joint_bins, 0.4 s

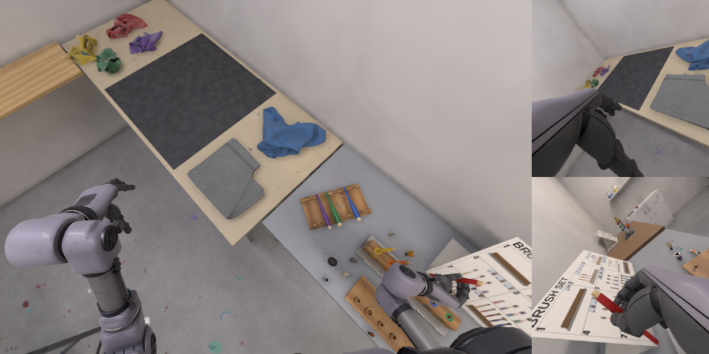R joints -46 22 99 -38 -99 -134, 33 -584 948, 24 -94 -25, -96 -19 -20, 9, tips 15 35 124, 22 60 125, 5 59 124, -11 38 58, -28 40 50. L joints 7 16 135 14 -103 12, 440 311 1122, 0 0 -100, -100 0 0, 96, tips 15 12 123, 26 -105 124, 5 -106 125, -16 -106 122, -40 -102 103. Torso joints 597. Base. Head -14 68. Camera 216 -13 1685, 37 -9 -93, -23 -97 0

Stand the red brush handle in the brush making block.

126 101 101 47 142 130 0 128 128 128 128 128 128 128 128 128 128 128 128 128 128 128 128 128 128 128 128 128 255 128 128 128 128 128 128 128 128 128 128 128 128 128 128 128 128 128 128 128 128 128
